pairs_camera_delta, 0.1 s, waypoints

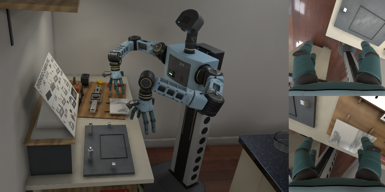R -181 -35 1791, 3 96 26, -48 -21 85, 112, tips 19 -66 131, 19 66 131, -19 66 131, -19 -66 131. L -9 126 1266, -9 88 46, -53 -43 73, 112, tips 19 66 131, 19 -66 131, -19 -66 131, -19 66 131. Base. Camera 978, 9 -88 -46

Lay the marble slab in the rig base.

R: position x=+0 y=+0 z=+0 rotation rx=+0.0 ry=+0.3 rz=+0.1 thumb thumb_x=+0 thumb_y=+0 thumb_z=+0 index index_x=+0 index_y=+0 index_z=+0 middle middle_x=+0 middle_y=-1 middle_z=+0 ring ring_x=+0 ring_y=+1 ring_z=+0 | L: position x=+0 y=+0 z=+0 rotation rx=-0.1 ry=+0.0 rz=+0.1 | base forward=+15 left=+8 turn_left=-6.6
